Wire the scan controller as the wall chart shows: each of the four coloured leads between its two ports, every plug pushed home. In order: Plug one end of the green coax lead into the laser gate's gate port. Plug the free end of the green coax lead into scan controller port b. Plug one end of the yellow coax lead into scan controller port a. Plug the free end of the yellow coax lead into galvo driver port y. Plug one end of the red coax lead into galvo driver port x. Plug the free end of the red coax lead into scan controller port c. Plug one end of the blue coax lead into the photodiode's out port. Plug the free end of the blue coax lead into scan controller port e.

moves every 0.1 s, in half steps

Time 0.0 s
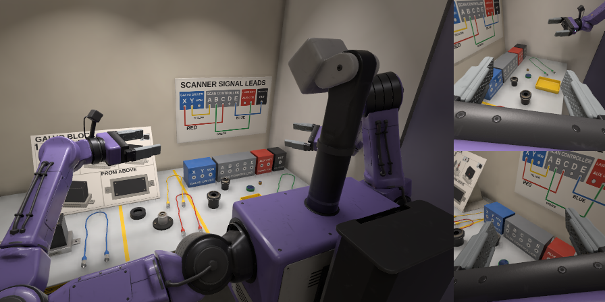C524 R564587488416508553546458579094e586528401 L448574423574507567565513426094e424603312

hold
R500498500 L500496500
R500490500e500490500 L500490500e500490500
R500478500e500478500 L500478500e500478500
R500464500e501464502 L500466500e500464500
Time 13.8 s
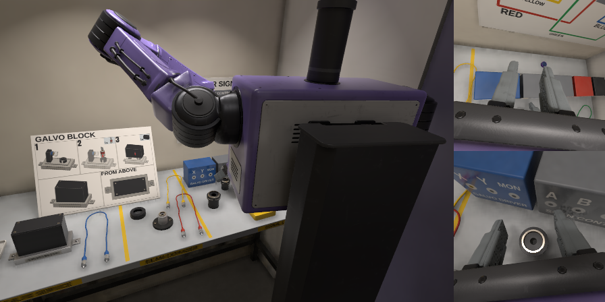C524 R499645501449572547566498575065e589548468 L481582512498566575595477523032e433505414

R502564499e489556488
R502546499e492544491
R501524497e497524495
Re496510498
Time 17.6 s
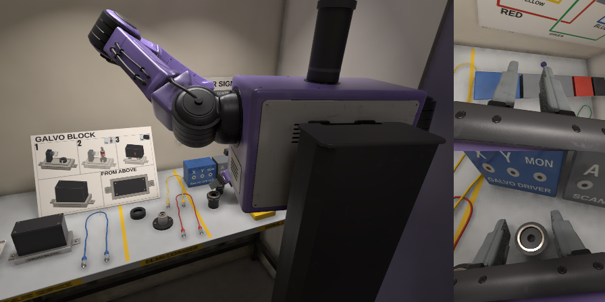C524 R494647492449572548566497575055e584552465 L481582512498566575595477523033e433505414

R508410498 L504500500498502501500
R513428499501494495500 L512500500497504502495
R520450498506490487500e502432503 L525498500494510506500e508494507
R533470497511482480500e495432499 L538498499492514509500e528480516
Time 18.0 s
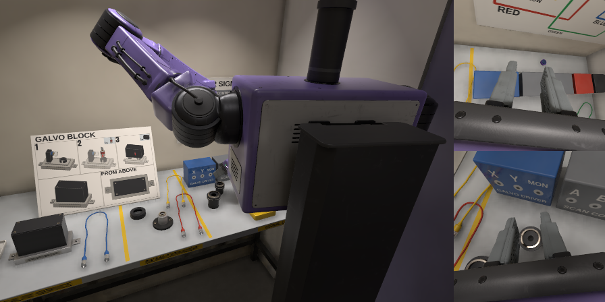C524 R496636492450573547563494577032e587540467 L483582512499568574596479521035e434504415

R544480493515476473500 L550500499489520513505
R555484492517472469500 L556500498487524514500
R561486490518468467500 L564500498486526515500
R561488490517468465500 L565500497486528515500
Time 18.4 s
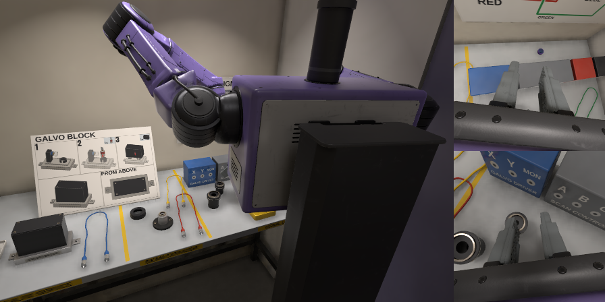C524 R503633490454576547551479584032e586530467 L490582512502572569598486511030e440500418

R561486490517466465500 L564500498486528515500
R559486490517466465500 L561502498487528514500
R561484490517466465500 L561502498487528514500
R561484490514466464500 L563502497486528512500
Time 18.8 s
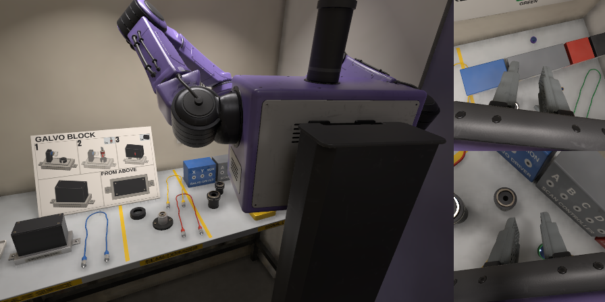C524 R514631489461580546526462589032e585519464 L502583511506578562600496495030e447498422

R561484490514466464500 L564502498486530512500
R560484491512464465500 L565500497488530511500
R559484490512464465500 L565502497488530511500
R559486490511464466500 L562504495488532511500
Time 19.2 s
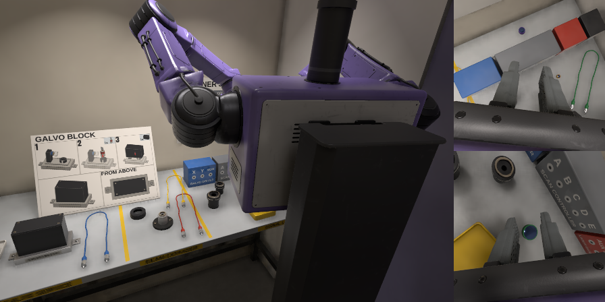C524 R524628487467583545500452588032e582509459 L512583510511583555598502478030e453498426

R560490489509464467500 L559506494488534511500
R560494491505464469500 L547510489486538512500
R558502492499464470500 L532518484487542514500
R554506494494464473500 L517522481487544514500
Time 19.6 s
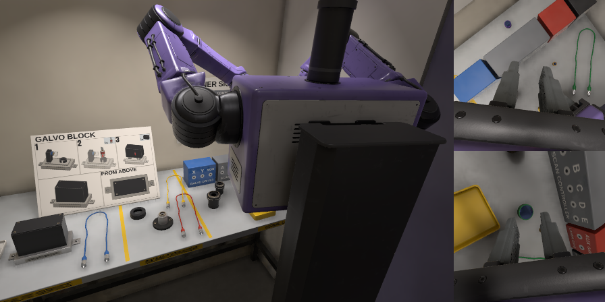C524 R533627486472586542477451584032e579502454 L519585509514587548592506461030e456500429

R550512495491466475500 L507528475487546517500
R550514495488468479500 L502528476487546514500
R550514495487470482500 L499532473487548514500
R550514495487470482500 L499532473488548511500
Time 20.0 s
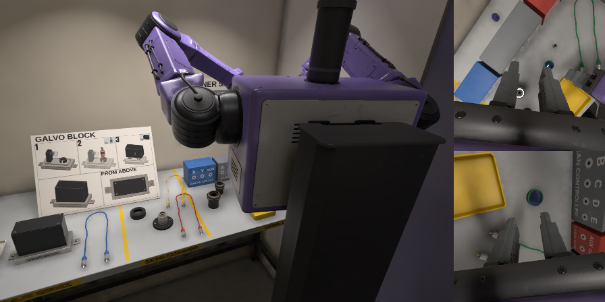C524 R542629485477592531455461580032e579500452 L519590504518592536576510436030e454503431

R548514496486468483500 L500532472488548511500
R547514494486468483500 L501530474487548510500
R547514494487466485500 L499530473489548509500
R548514491488466486500 L497530474488550507500
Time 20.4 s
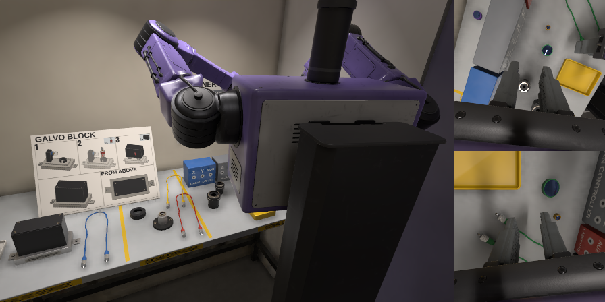C524 R549631485481596520437472573032e579500452 L518595499521595525556509418030e452508432

R549514493486466487500 L498530471490550506500
R548514491484466488500 L498528471489550504500
R549512493484468488500 L497528474490550503500
R548512491484468488500 L496530472491550500500
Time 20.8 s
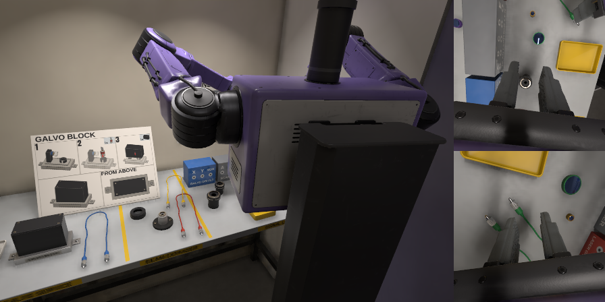C524 R557633483484598509423482562032e582501454 L517600495524596513531505405030e450512434

R548512491485466490500 L496530472491550500500
R546512492483466491500 L498530471492550498500
R546512492484466493500 L499528473492550498500
R546512492483466494500 L501528474493550495500
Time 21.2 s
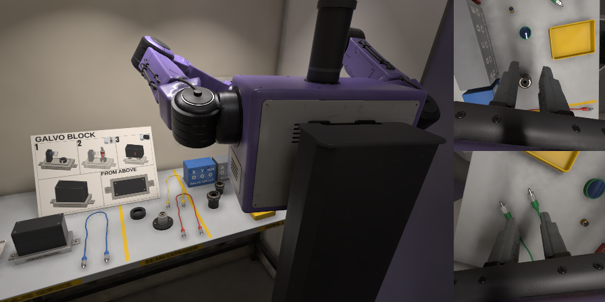C524 R565635482488599498412491547032e585503457 L516604490527596501504500400030e449517435

R546512492483466494500e530518520 L500528475493550495500
R543510494484470496500 L498524476493546492500
R536508495486474496500 L499522478494540494500
R529506498489480497500 L499516482494530494500
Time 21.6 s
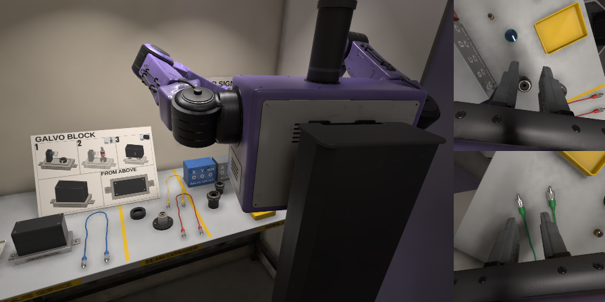C524 R571637481492599488406496533032e590505460 L516608487529595491479497402030e448522436

R520504498492484498500 L499512487496522498500
R512502498
L500502496499506498500
hold
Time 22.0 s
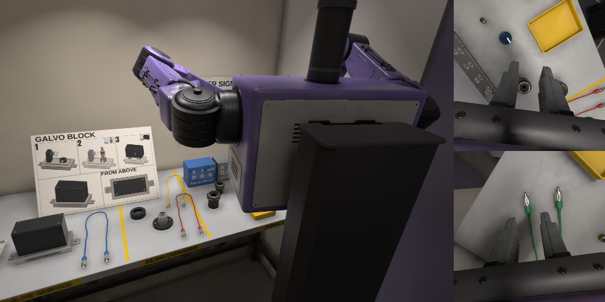C524 R573637481493599484404498527032e591507461 L516609486529595488471496404030e449523436

hold
hold
R499512498
R500526496500502500500
R501554490500504500500
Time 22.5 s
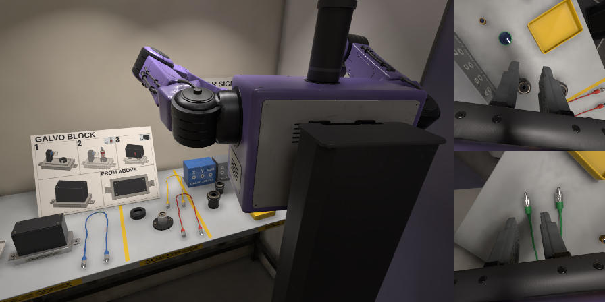C524 R573639481493598484404498528032e591508461 L516609485530595488471496404030e448524436

R501572490
R500582488500504500500
R500576491
R499558494
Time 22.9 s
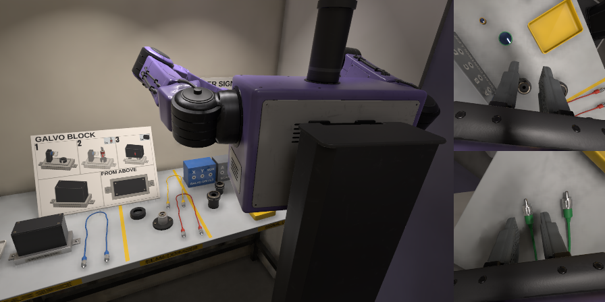C524 R573651479493598484405498530032e590517465 L516609486530595488471496404030e448523436

R498540497
R500526500
R501516502
R503510501
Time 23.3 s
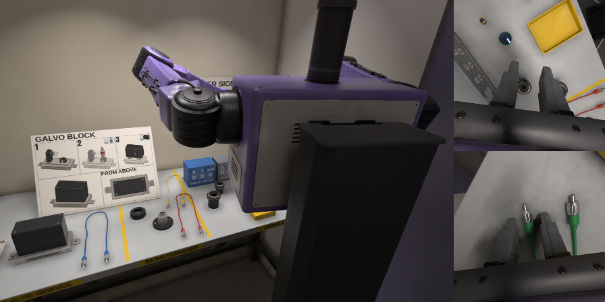C524 R573656479493598484405498530032e589522466 L516609485530595488471496404030e448523436

hold
hold
hold
R499500498500500500468
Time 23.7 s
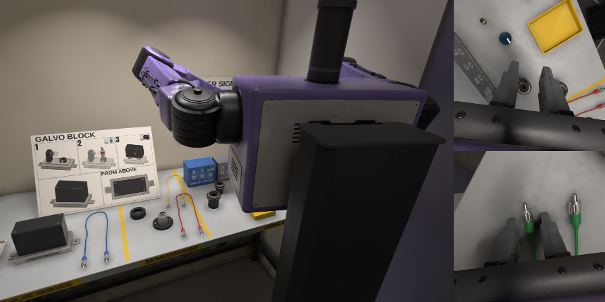C524 R573657479493599484405498530032e589523466 L516609485530595488471496404030e448524436

hold
hold
R500500500
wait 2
R500486500
R500470500
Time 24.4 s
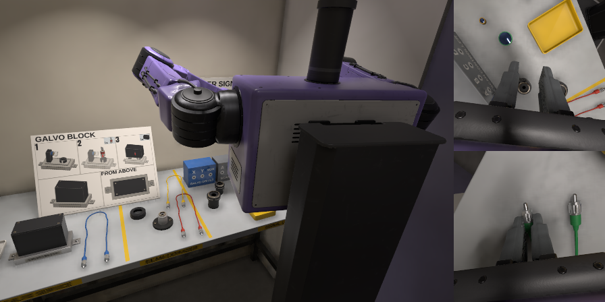C524 R573657479493598484405498530012e589523466 L516609485530595488471496404030e448524436

R501440497
R502418496 L499500498
R503406498 L502504496501504502500
R504412502496498498500 L507506496503510501500
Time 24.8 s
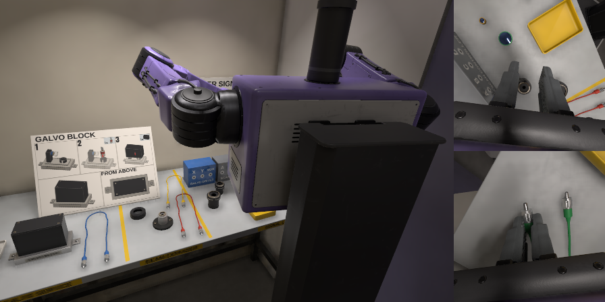C524 R574646479493599485405497530012e590513463 L516609485529595487471496404030e448524436

R506434506492494498500 L516512496505518501500e520498511
R510460510489490497500 L525518495508528502500
R512482514486488496500 L533524493509536504500
R515496514486486496500 L538528490509544504500
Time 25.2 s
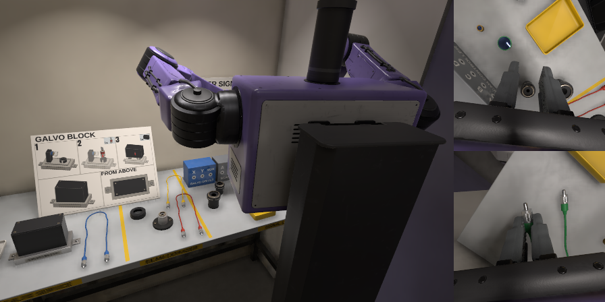C524 R575637480495598480403500526012e591507461 L519612485527596487459499409030e452523438

R514500517485484497500 L540530489509546504500
R514502517485484497500 L541530491511548503500
R514502517484484496500 L541530491511548503500
R515502514484484496500 L543532487508550502500
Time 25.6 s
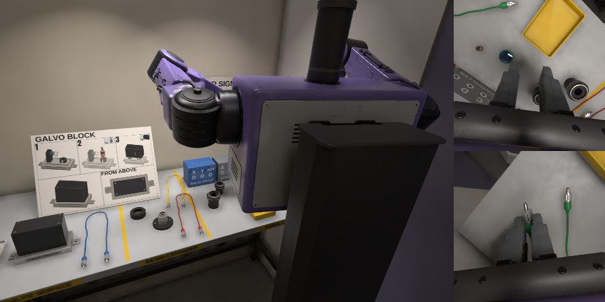C524 R577637483499596471402504517012e592511463 L525617483521597486437503422030e458526441

R515502514485484497500 L541532488508550502500
R515502514485484497500 L541532488506550503500
R515502514483486498500 L541532488506548503500
R516502516483486498500 L542530490506548503500
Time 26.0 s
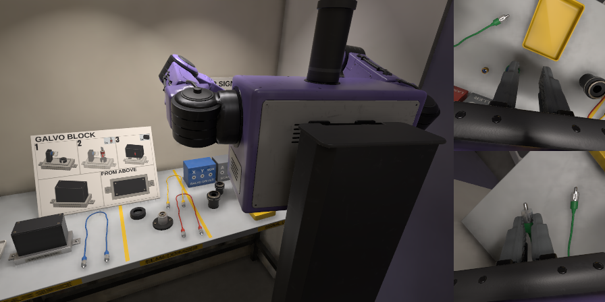C524 R579638485502593464401506509012e593516465 L530621482516597485420504440030e465529444

R516502516483486498500 L542528490505548501500
R515502514483484498500 L543528491505550501500
R515502514484484500500 L542528490505550501500
R515502514484484500500 L541528488504550502500
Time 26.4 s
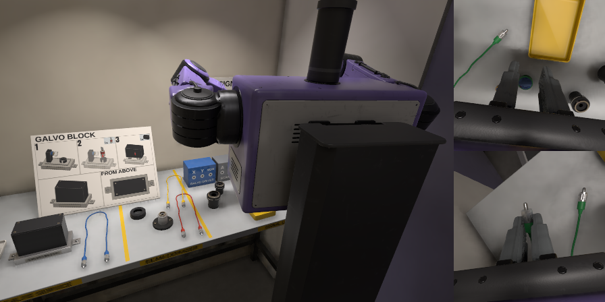C524 R582638488507589454400508499012e593522467 L538626481510598484406504467030e473532447

R515500514484486500500 L540530486504550502500
R515500514481486499500 L541528488504550502500
R515502514481486499500 L541530488501550502500
R515502514482486501500 L540530489501548502500
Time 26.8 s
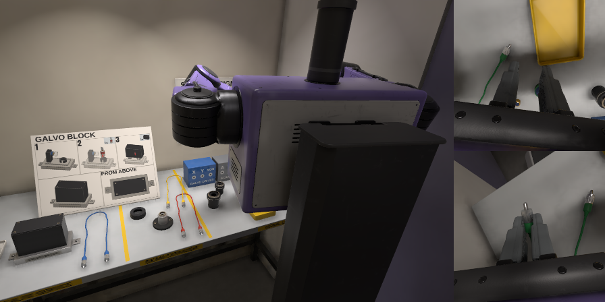C524 R584638490510585448401507492012e594528468 L543631480505599484400504491030e482535448

R515502514482486501500 L541532491501548502500
R515500514482488501500 L539530492501546502500
R514500513485490502500 L536526491498542501500
R511500512487492501500 L530522492498536501500
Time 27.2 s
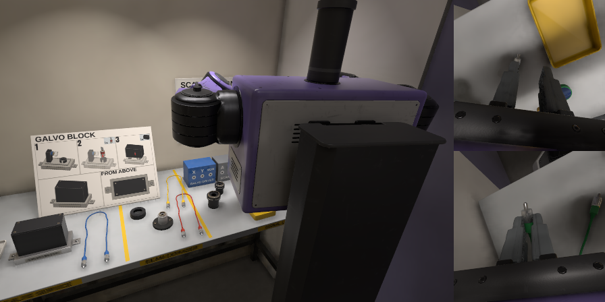C524 R586638492514579440401505484012e595536469 L550636479500599483402503518030e491540447

R508500509491492500500 L522516494498526501500
L514510497500518500500
hold
hold
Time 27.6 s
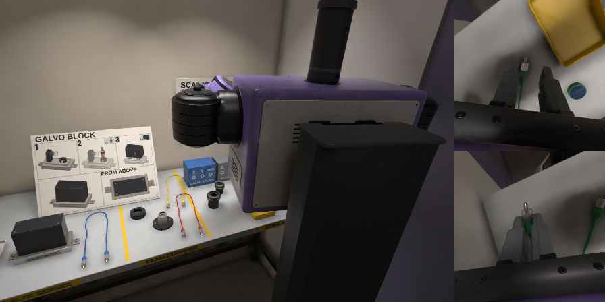C524 R588639494516576437402504480012e595540469 L554638478497598482406502533030e495542447

R500500500498500501500
hold
hold
hold
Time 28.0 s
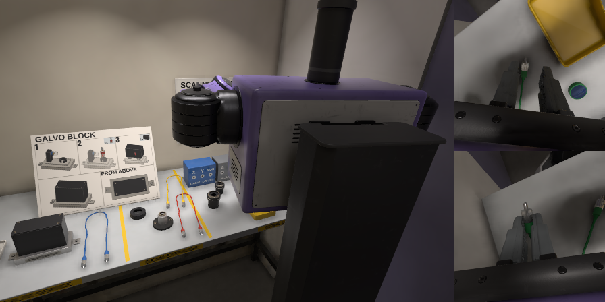C524 R588639494516576436402503480012e595541469 L554638478497598483406503533030e495542447

L500500500
L501502502502500499500
L504508507506500499500
L511520515514498497500
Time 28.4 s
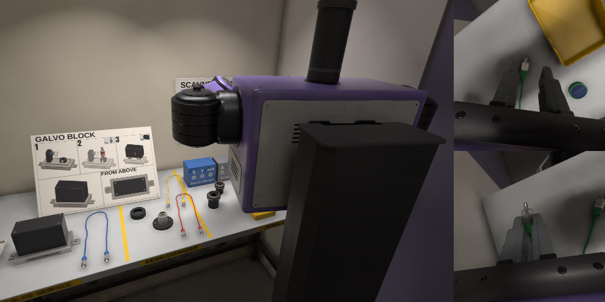C524 R588639494516575436402503480012e595541469 L554639478497599483406503533030e495542447

L518534527524498493500
L522544531529498490500e511514499
R500498500 L522552534529498490500
L516558528523498492500
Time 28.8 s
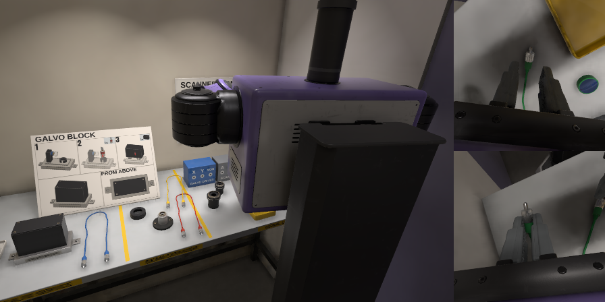C524 R588639494516575436402503480012e595541469 L557645483501600497405502532030e497545447

L508566518515498494500
L505564509
L502554503
L501538502
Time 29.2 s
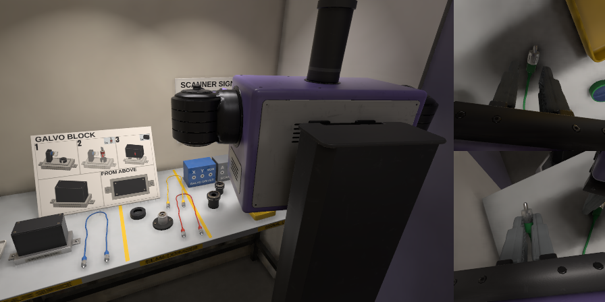C524 R588638494516576436402503480012e595541469 L558654485503600503405502532030e499552445

L501526502502500499500
L500516500
hold
hold
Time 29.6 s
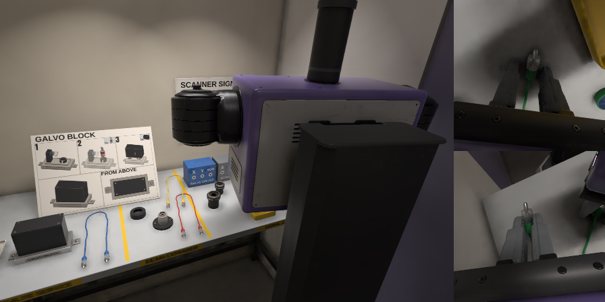C524 R588638494516575436402503480012e595541469 L558658485504600503405503532030e500554444

hold
L500500500
L500500500500500500470
hold
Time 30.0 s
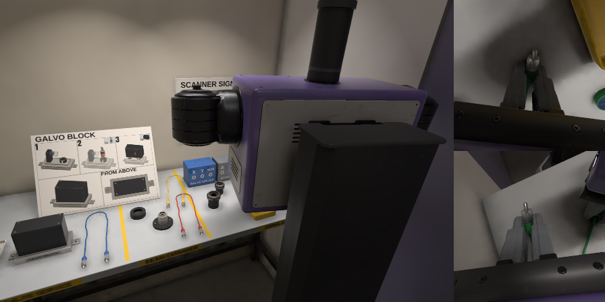C524 R588638494516575436402503480012e595541469 L558658485504600503405502532015e500554444

hold
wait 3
L500488500
L498472501
L498444501
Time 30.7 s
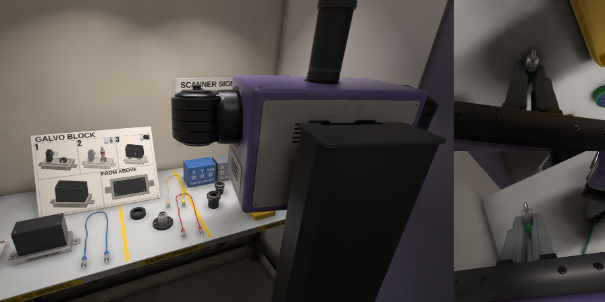C524 R588638494516575436402503480012e595541469 L558656485504600503405503532012e499553445

L500422500
L500412500
L502414499
L499432498
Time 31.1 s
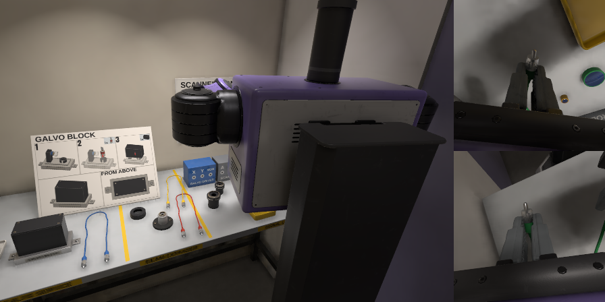C524 R588638494516575436402503480012e595541469 L558643485504600504405502532012e496544447

L500452500
L500474500
hold
hold
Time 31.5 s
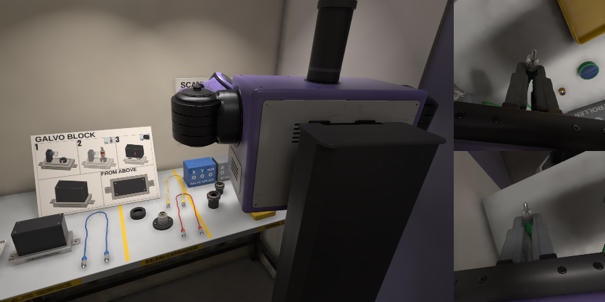C524 R588638494516575436402503480012e595541469 L558638485504600503405503532012e494540447

hold
R500494500503502498500 L500498500502496499500
R499484503506506494500 L497494499503490498500
R498466508514510488500 L493486500506480494500
R498450513520516482500 L491480500507470492500
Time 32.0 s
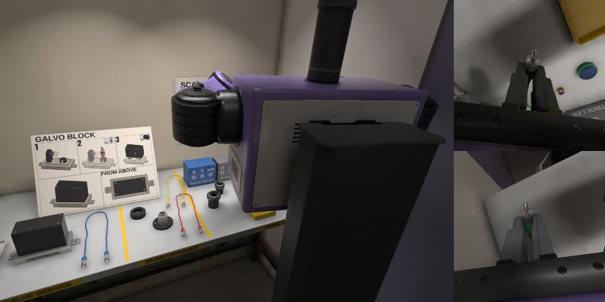C524 R588637494516577438402506482012e594538469 L558637486504600505404503527012e493539447

R497436518525522479500 L489474501507462489500
R498428520528526477500 L488472502506456487500e468466500
R498424520530528476500 L488470502507454484500
R499422522531528478500 L488470502507454484500
